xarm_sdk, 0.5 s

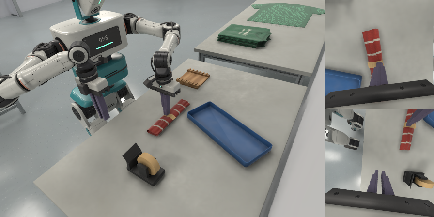R 437 -244 128, 9 1 -100, 99 11 9, 12. L 531 5 29, 0 0 -100, -99 -11 0, 0. Base. Camera 1065 -519 659, -57 53 -63, 73 68 -8
right.set_servo_cartesian([437.2, -243.8, 128.4, 175.0, 0.0, 96.1])
right.set_gripper_position(83)
left.set_servo_cartesian([531.2, 4.7, 29.5, -179.9, 0.0, -83.9])
left.set_gripper_position(0)
base.move(0.0, 0.0, 0.0)

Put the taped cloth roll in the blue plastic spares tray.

right.set_servo_cartesian([437.4, -243.9, 128.1, 174.9, 0.0, 96.1])
left.set_servo_cartesian([537.1, 4.0, 37.7, -180.0, 0.0, -83.9])
left.set_gripper_position(294)
base.move(-0.1, 0.0, 0.0)
